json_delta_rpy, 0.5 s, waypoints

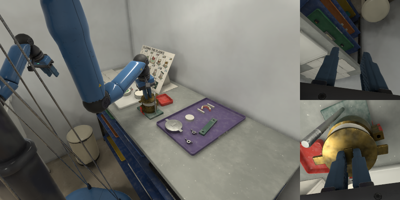R 432 -347 111, 16 -7 -98, -55 83 -15, 14. L 417 217 250, 42 0 -91, 2 100 1, 38. Base. Camera -365 -518 580, 84 17 -52, 16 -99 -6

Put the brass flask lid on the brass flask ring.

{"right": {"position": {"x": -6.5, "y": 1.7, "z": -7.6}, "rotation": {"roll": 4.1, "pitch": 9.3, "yaw": 11.2}, "grip": 0.00}, "left": {"position": {"x": -0.2, "y": 0.3, "z": 0.0}}, "base": {"forward": -0.3, "left": -0.2, "turn_left": 0.0}}
